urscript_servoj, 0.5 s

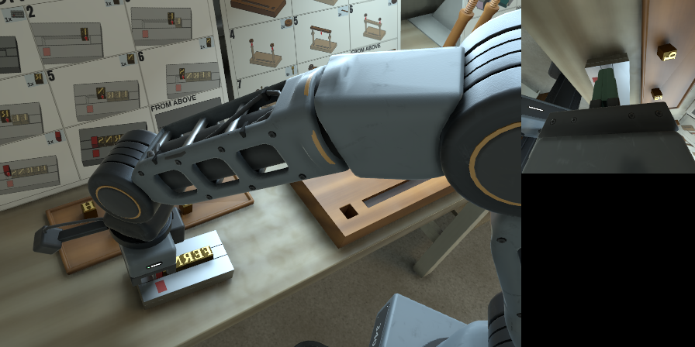R joints -5 28 105 0 47 -44, 507 39 836, 0 0 -100, 75 -66 0, 0. Torso joints 405. Camera 332 273 1389, 14 -63 -76, -91 -39 15
servoj([-0.0857, 0.4896, 1.8359, 0.0021, 0.8156, -0.7687])
rq_move(255)
set_torso([0.405])

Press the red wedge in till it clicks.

servoj([-0.0863, 0.5195, 1.8393, 0.0020, 0.7845, -0.7678])
